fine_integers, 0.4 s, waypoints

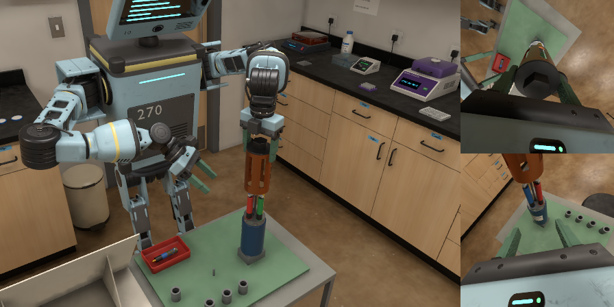R 441 -34 291, 57 50 -65, 67 -75 1, 70. L 551 63 422, 0 1 -100, 96 29 1, 75. Base. Camera 1243 -558 978, -68 51 -52, 58 81 3
44086,-3378,29106,-24397,-9352,-11330,6989,55099,6330,42199,-18663,-25215,-171,7537,0,0,0

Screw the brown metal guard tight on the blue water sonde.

44095,-3293,29042,-24327,-9448,-11309,6989,55073,6432,34978,-18671,-25217,-125,6176,-2,-1,-1
